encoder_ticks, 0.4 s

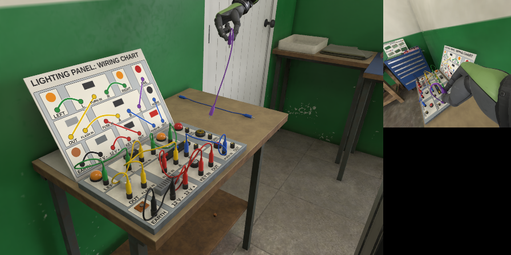R joints -47 90 67 63 116, 345 -483 1137, -10 72 -69, 99 13 -1, 1, tips 16 36 123, 16 58 125, 6 46 62, -10 44 55. Torso joints 924. Camera 473 528 1332, 0 -88 -47, -100 0 1
1511,3075,2815,2764,3368,1,16,36,123,16,58,125,6,46,62,-10,44,55,924

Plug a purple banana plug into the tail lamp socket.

1495,3073,2794,2794,3336,0,17,47,120,18,47,121,6,45,63,-10,44,55,924
